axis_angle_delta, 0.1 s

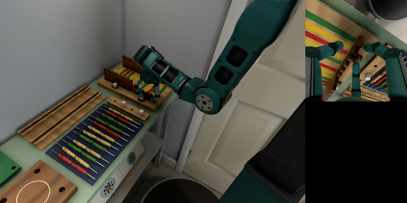R 415 -7 57, 3 -3 -100, -38 92 -4, 52, tips 0 -39 153, 24 14 153, -32 18 151. Base. Camera -108 453 653, 54 -50 -67, -60 -79 10

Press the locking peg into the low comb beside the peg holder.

position: -0.1 -0.2 -1.1; rotation: -0.62 0.75 -0.21 1.2; gripper: 5.5; thumb: 0.0 0.0 0.0; index: 0.0 0.0 0.0; middle: -0.3 0.2 0.3
base: 0.0 0.0 0.0
